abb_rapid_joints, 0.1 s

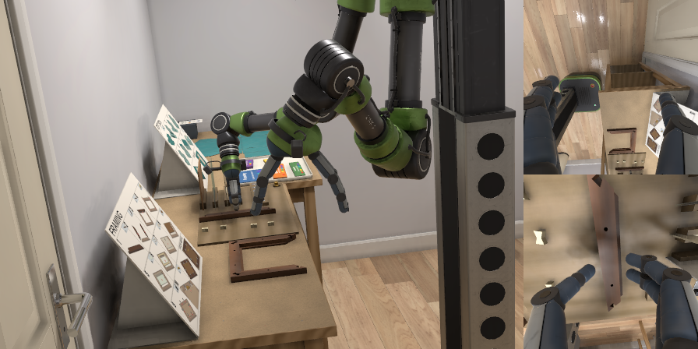R joints 30 14 71 32 -104 61, 480 -394 856, 0 -5 -100, 1 -100 5, 40, tips 0 -29 146, 12 28 147, -12 28 147. L joints 54 6 129 37 -108 138, 358 495 1132, 2 2 -100, 99 -14 2, 126, tips 0 75 145, 12 -74 147, -12 -74 147. Torso joints 767. Base. Camera 446 1558 1502, -3 -96 -28, -99 6 -11
T_ROB_R: MoveAbsJ [30.2,13.7,70.7,32.1,-103.5,61.4], vmax, fine, tool0;
T_ROB_R: g_MoveTo 40.1;
T_ROB_R: Set_thumb [0.0,-29.4,145.8];
T_ROB_R: Set_index [11.5,27.8,146.8];
T_ROB_R: Set_middle [-11.5,27.8,146.9];
T_ROB_L: MoveAbsJ [54.3,5.8,129.1,37.1,-107.8,137.6], vmax, fine, tool0;
T_ROB_L: g_MoveTo 126.1;
T_ROB_L: Set_thumb [0.0,75.2,145.4];
T_ROB_L: Set_index [11.5,-74.1,146.5];
T_ROB_L: Set_middle [-11.5,-74.1,146.5];
Set_torso [767.0];
Set_base [0.0,0.0,0.0];

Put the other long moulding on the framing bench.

T_ROB_R: MoveAbsJ [30.1,13.8,69.8,31.9,-102.8,61.0], vmax, fine, tool0;
T_ROB_R: Set_thumb [0.0,-29.5,145.8];
T_ROB_R: Set_index [11.5,27.6,146.7];
T_ROB_R: Set_middle [-11.5,27.9,146.9];
Set_base [0.0,-0.1,0.0];
